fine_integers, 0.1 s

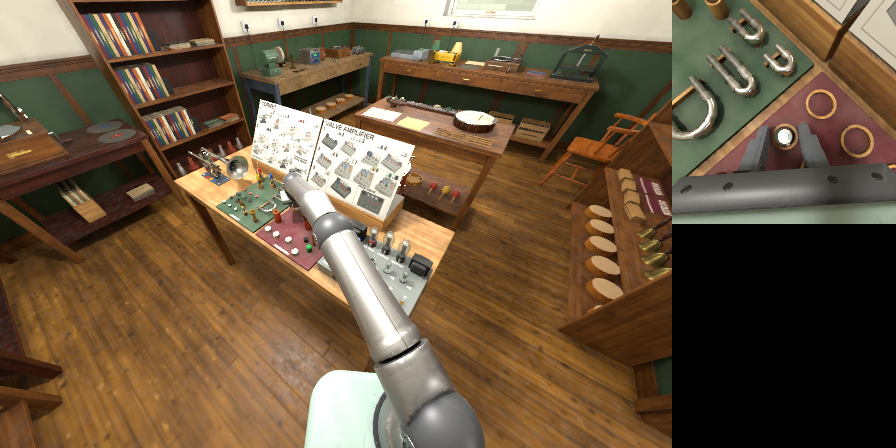R 777 402 46, 47 18 -86, 35 -94 0, 34. Head 5 46. Camera 13 156 718, 70 6 -72, 8 -100 0
77713,40240,4637,-29003,-5166,-7800,3382,794,7987

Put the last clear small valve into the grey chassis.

77718,40215,4618,-29005,-5168,-7797,2582,775,7989
